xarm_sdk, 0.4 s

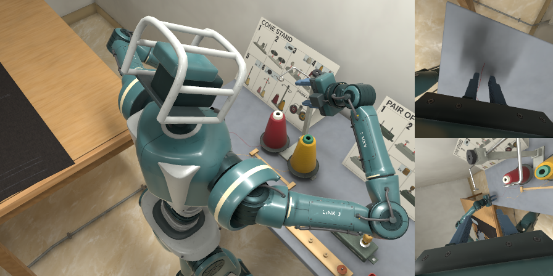R 414 -58 423, 3 82 -57, -2 -57 -82, 55. L 315 359 29, 0 -1 -100, 100 9 0, 22. Base. Camera -283 -577 1271, 35 52 -78, 79 -61 -6
right.set_servo_cartesian([413.8, -58.1, 422.6, -124.8, -0.1, -2.3])
right.set_gripper_position(428)
left.set_servo_cartesian([315.0, 359.4, 29.1, -180.0, 0.6, 95.3])
left.set_gripper_position(173)
base.move(0.0, 0.0, 0.0)

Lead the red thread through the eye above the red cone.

left.set_servo_cartesian([310.6, 359.2, 16.5, -180.0, 0.8, 97.4])
left.set_gripper_position(127)
base.move(0.0, -0.1, 0.0)
